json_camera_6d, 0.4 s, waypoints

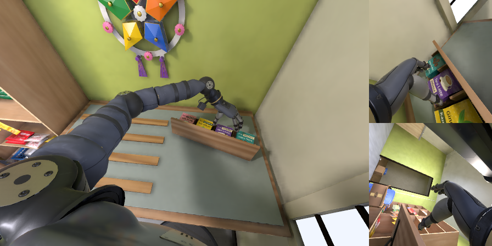R -209 449 444, -87 -37 33, -47 40 -79, 96, tips 15 -12 123, 21 106 124, 4 106 125, -13 107 122, -28 104 102. L 199 15 650, 12 69 71, -90 -23 38, 96, tips 15 9 124, 21 -102 125, 4 -104 125, -12 -103 122, -28 -102 103. Base. Head 26 49. Camera 604, 0 -66 -75
{"right": {"position": [-0.209, 0.449, 0.444], "rotation": [-0.160, 0.839, 0.520, -0.473, 0.397, -0.787], "gripper": 0.096, "thumb": [0.015, -0.012, 0.123], "index": [0.021, 0.106, 0.124], "middle": [0.004, 0.106, 0.125], "ring": [-0.013, 0.107, 0.122], "little": [-0.028, 0.104, 0.102]}, "left": {"position": [0.199, 0.015, 0.650], "rotation": [-0.428, 0.681, -0.594, -0.896, -0.233, 0.379], "gripper": 0.096, "thumb": [0.015, 0.009, 0.124], "index": [0.021, -0.102, 0.125], "middle": [0.004, -0.104, 0.125], "ring": [-0.012, -0.103, 0.122], "little": [-0.028, -0.102, 0.103]}, "base": [0.000, 0.000, 0.000], "head": [0.450, 0.849]}

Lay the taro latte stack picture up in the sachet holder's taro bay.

{"right": {"position": [-0.208, 0.450, 0.443], "rotation": [-0.160, 0.838, 0.522, -0.472, 0.400, -0.786], "gripper": 0.096, "thumb": [0.015, -0.012, 0.123], "index": [0.021, 0.106, 0.124], "middle": [0.004, 0.106, 0.125], "ring": [-0.013, 0.107, 0.122], "little": [-0.028, 0.104, 0.102]}, "left": {"position": [0.179, -0.016, 0.584], "rotation": [-0.428, 0.683, -0.592, -0.895, -0.229, 0.383], "gripper": 0.096, "thumb": [0.015, 0.010, 0.124], "index": [0.021, -0.102, 0.125], "middle": [0.004, -0.103, 0.125], "ring": [-0.013, -0.103, 0.122], "little": [-0.028, -0.103, 0.104]}, "base": [0.000, 0.000, 0.000], "head": [0.443, 0.850]}
